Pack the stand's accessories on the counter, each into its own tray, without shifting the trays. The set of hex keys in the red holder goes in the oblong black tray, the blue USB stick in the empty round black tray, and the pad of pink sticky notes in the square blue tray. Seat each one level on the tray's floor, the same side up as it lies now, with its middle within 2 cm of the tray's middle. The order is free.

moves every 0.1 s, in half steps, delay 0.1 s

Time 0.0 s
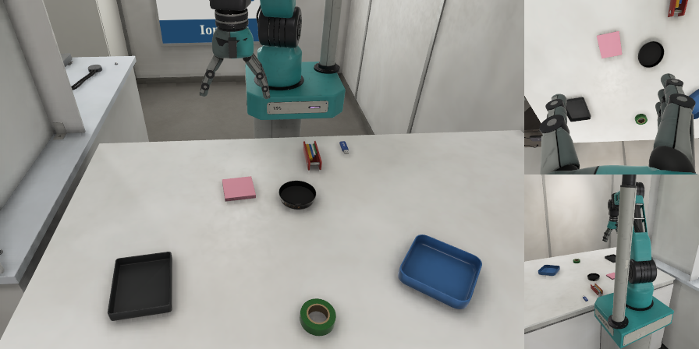C538 R486590434500600500600500505106t500436622i519562623m500562623r481562623

hold
R500506500t500503500i500496500m500496500r500496500
R499516502t500507500i500493500m500493500r500493500
R498526504498500499500t500510500i500491500m500491500r500491500
R500536504t500508500i500496500m500496500r500496500
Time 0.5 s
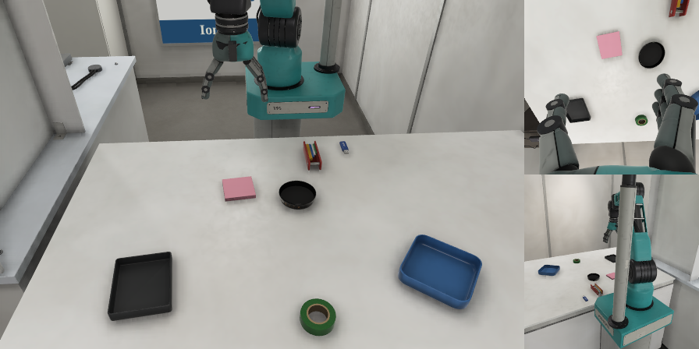C538 R486592434500600500600500505101t500441622i519557624m500557624r481557624

R499548506494502499500t500506502i500498501m500498501r500498501
R500558509489502499500t500497499i500500499m500500499r500500499
R499568511484502496500t500500499i500497499m500497499r500497499
R496576512478504495500t500502498
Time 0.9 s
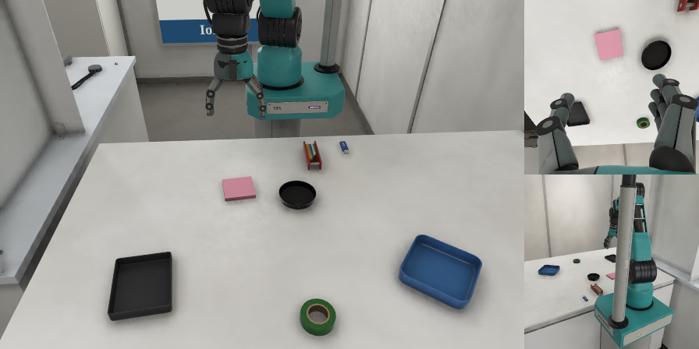C538 R486605435502600492600499504093t500445622i519552623m500552623r481552623

R496578512472504492500t500504499i500497500m500497500r500497500
R499574511470504493500t500505501i500497501m500497501r500497501
R497570510470506493500t500514502i500491501m500491501r500491501
R495568509470506493500t500501500i500499500m500499500r500499500
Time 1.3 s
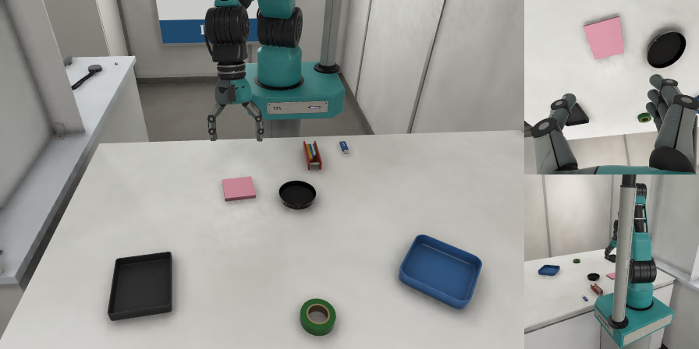C538 R485622437506596471600494501082t500451623i519548624m500548624r481548624

R495574509470504493500t500504500i500498500m500498500r500498500
R498578508470504493500t500495498i500504499m500504499r500504499
R499576506476504494500t500496499
R498570504486502497500
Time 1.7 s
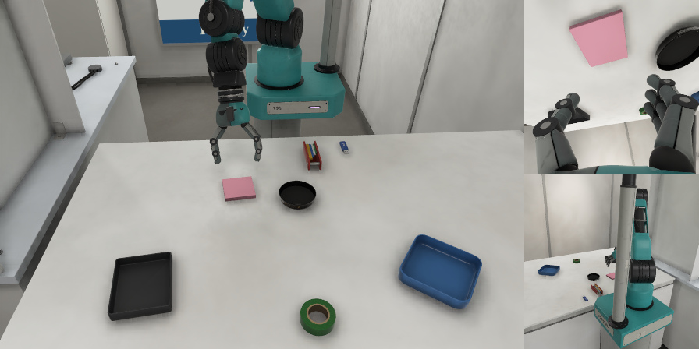C538 R485636439509588453599490499081t500452622i519548623m500548623r481548623

R497558501i500501500m500501500r500501500
R497546501497500501500
R499536502
R502528501
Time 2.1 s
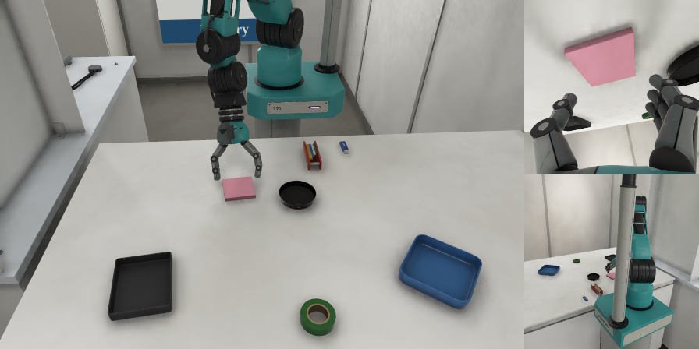C538 R484648439509586449599489500085t500450622i519549623m500549623r481549623

R500516500
R500506500
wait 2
R500500500
R500504500
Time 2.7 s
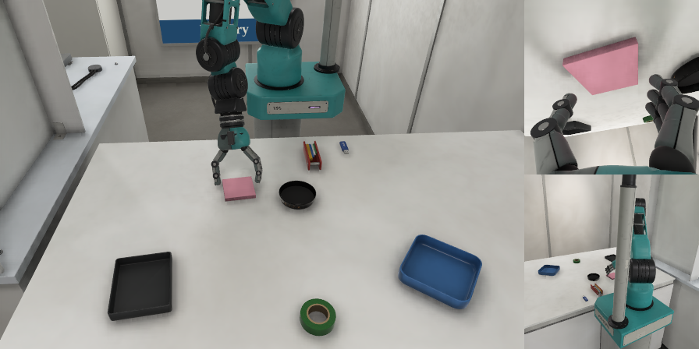C538 R485651439509586449599489500085t500450622i519549623m500549623r481549623

R501508498
R501512498
R501514498
R498516499
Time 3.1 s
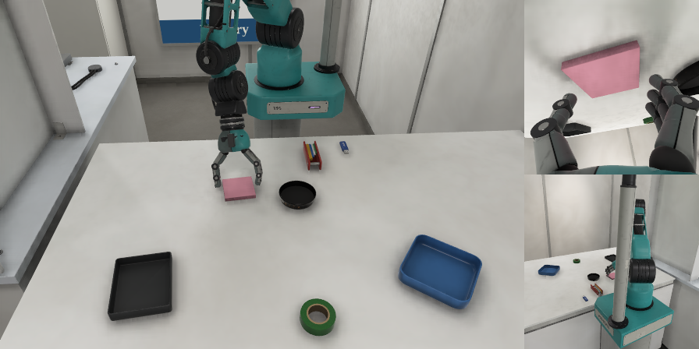C538 R485653439509586449599489499085t500450622i519549623m500549623r481549623

R498516499
R498514499
R500510500
hold
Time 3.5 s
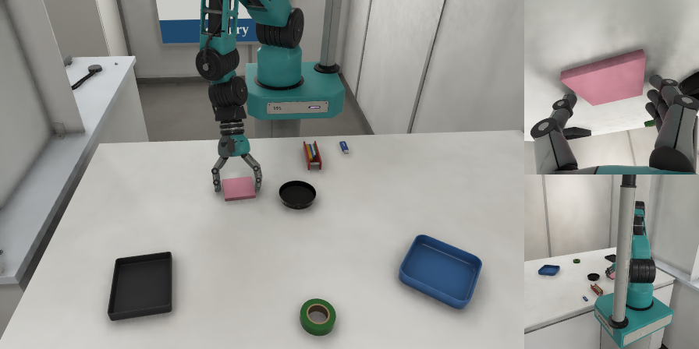C538 R484656438509586449599489500085t500450622i519549623m500549623r481549623

hold
Ri500494500
Rt500508501i500492501
Rt500510501i500492501
Rt500509501i500494500
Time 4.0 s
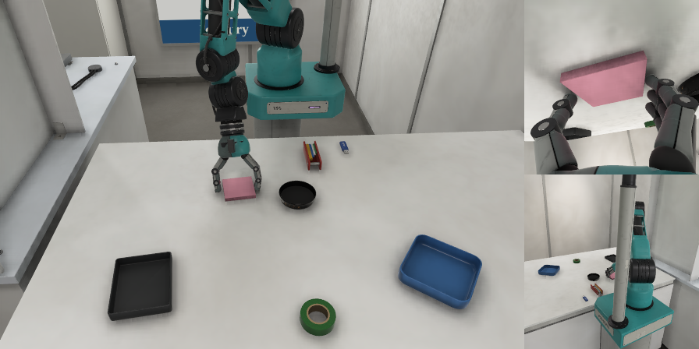C538 R484656438509586449599489500083t500451622i519544624m500549623r481549623

hold
Ri500495500
Ri500493500
Ri500492500
Ri500492500
Ri500492500
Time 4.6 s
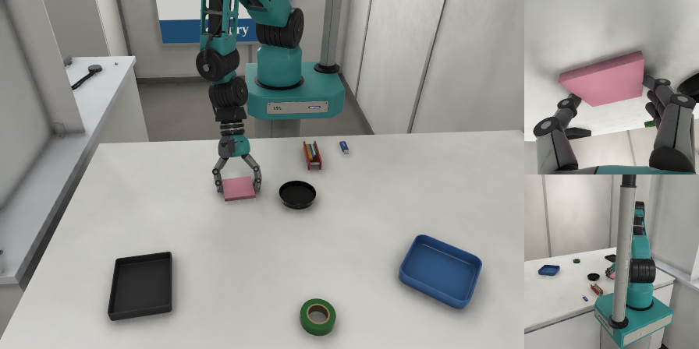C538 R484656438509586449599489500079t500455623i519540623m500549623r481549623

Ri500492500
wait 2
R500498500
R498494499
R499488497
R501482498
R501478498
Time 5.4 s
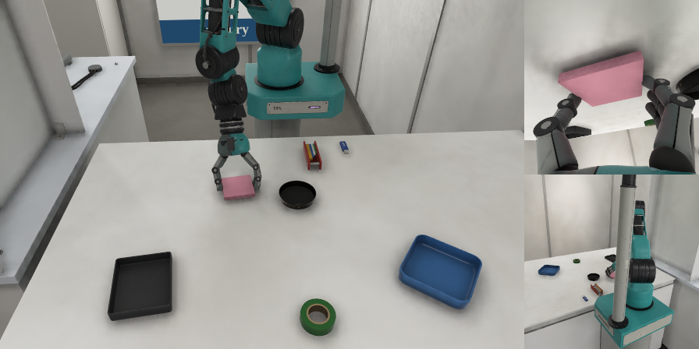C538 R484655438509586449599489499080t500455623i519540624m500549623r481549623

R498476499
R500474500
R499474502
R500478500
